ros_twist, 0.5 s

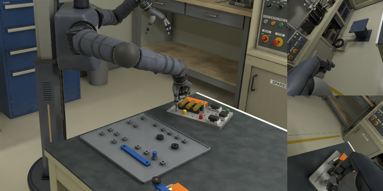R 494 -195 67, 1 -1 -100, 30 95 -1, 5, tips 17 32 124, 16 59 126, 7 45 63, -10 43 56, -22 41 51. L 423 293 256, 0 0 -100, -100 0 0, 96, tips 15 12 123, 21 -106 124, 4 -106 125, -12 -107 122, -28 -104 102. Base. Camera 275 -1794 802, 4 91 -41, 100 -3 3

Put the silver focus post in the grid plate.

right_twist: {linear: {x: 0.001, y: 0.001, z: -0.013}, angular: {x: 0.00, y: 0.00, z: 0.00}}
right_gripper: {position: 0.000}
right_thumb: {thumb_x: -0.002, thumb_y: -0.001, thumb_z: 0.000}
right_index: {index_x: 0.000, index_y: 0.000, index_z: 0.000}
right_middle: {middle_x: 0.000, middle_y: 0.000, middle_z: 0.000}
right_ring: {ring_x: 0.000, ring_y: 0.000, ring_z: 0.000}
right_little: {little_x: 0.000, little_y: 0.000, little_z: 0.000}
left_twist: {linear: {x: 0.000, y: 0.000, z: 0.000}, angular: {x: 0.00, y: 0.00, z: 0.00}}
left_gripper: {position: 0.096}
left_thumb: {thumb_x: 0.000, thumb_y: 0.000, thumb_z: 0.000}
left_index: {index_x: 0.000, index_y: 0.000, index_z: 0.000}
left_middle: {middle_x: 0.000, middle_y: 0.000, middle_z: 0.000}
left_ring: {ring_x: 0.000, ring_y: 0.000, ring_z: 0.000}
left_little: {little_x: 0.000, little_y: 0.000, little_z: 0.000}
cmd_vel: {linear: {x: 0.000, y: 0.000}, angular: {z: 0.000}}
